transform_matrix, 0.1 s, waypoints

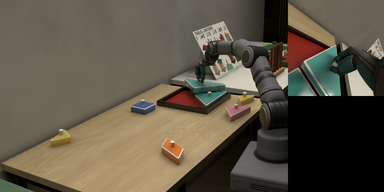R 505 -446 892, 2 -8 -100, 78 -62 6, 6, tips 13 29 104, 18 50 105, 3 47 105. Base. Camera -189 1501 1497, 44 -84 -31, -89 -45 -4
matrix: 0.619 0.785 0.020 0.505 0.784 -0.616 -0.078 -0.446 -0.049 0.064 -0.997 0.892; gripper: 0.006; thumb: 0.013 0.029 0.104; index: 0.018 0.050 0.105; middle: 0.003 0.047 0.105
base: 0.000 0.000 0.000

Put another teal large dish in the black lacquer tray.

matrix: 0.610 0.792 0.019 0.504 0.791 -0.606 -0.082 -0.447 -0.054 0.064 -0.996 0.872; gripper: 0.000; thumb: 0.014 0.039 0.101; index: 0.017 0.043 0.102; middle: 0.004 0.043 0.103
